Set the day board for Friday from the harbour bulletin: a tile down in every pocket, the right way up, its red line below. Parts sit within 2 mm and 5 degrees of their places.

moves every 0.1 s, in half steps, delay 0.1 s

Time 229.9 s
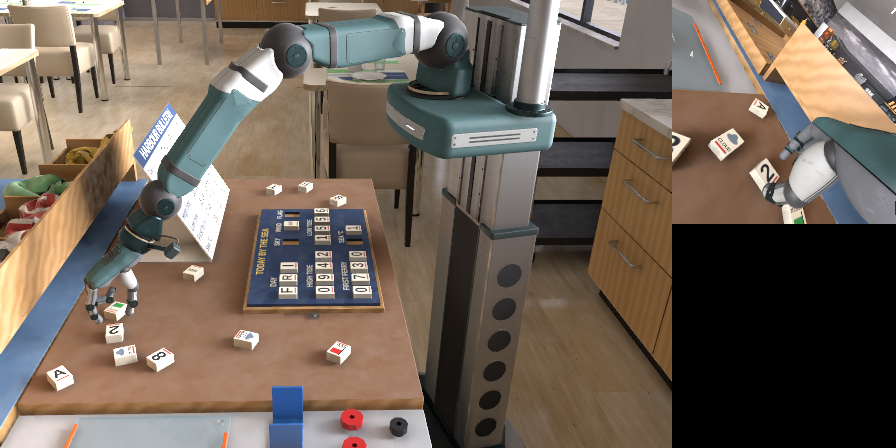C527 R397675501499600502412500452025t515519624i515575625m506543574e478561546

hold
hold
R498522501
R494542500
R494544498
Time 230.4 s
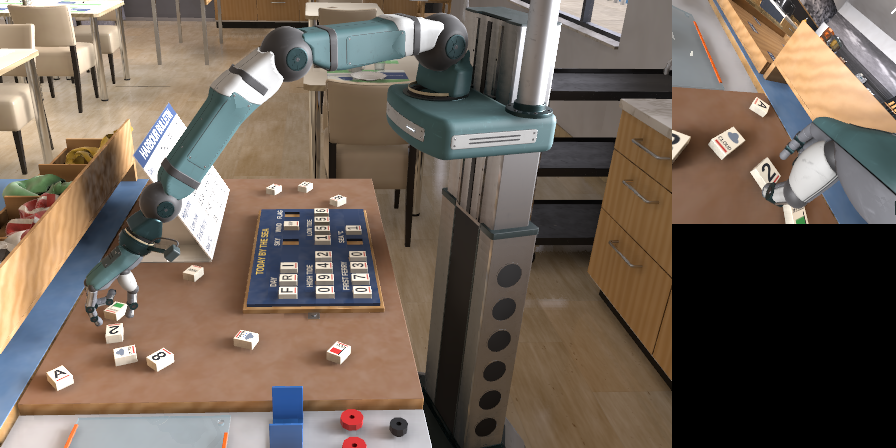C527 R397679501499600502412500452025t515519624i515575625m506543574e478566547

R498532499
R502516501
hold
hold
Rt500512500i500488500
hold
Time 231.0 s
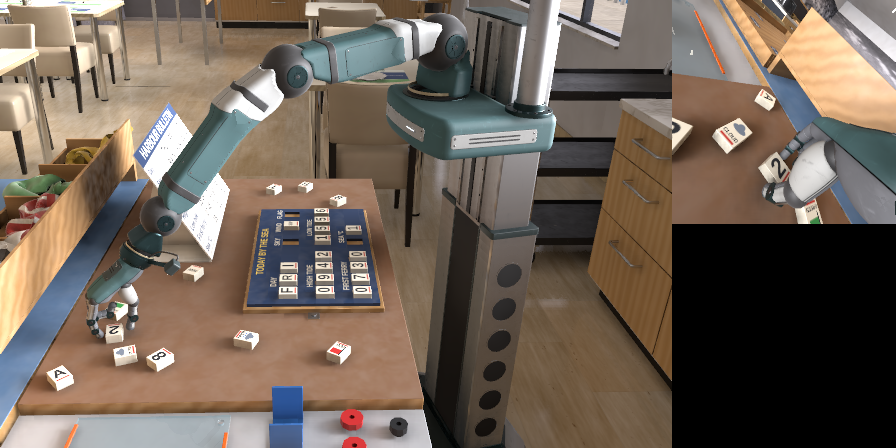C527 R397683501499600502412500452024t515519624i515574626m506543574e478570547

Rt500509500i500491500
Rt500503499i500496499m500500499
R499502502493510496500i501496498m500500497
R497502503480530490500
R498504506466548488500t501504499m500500497
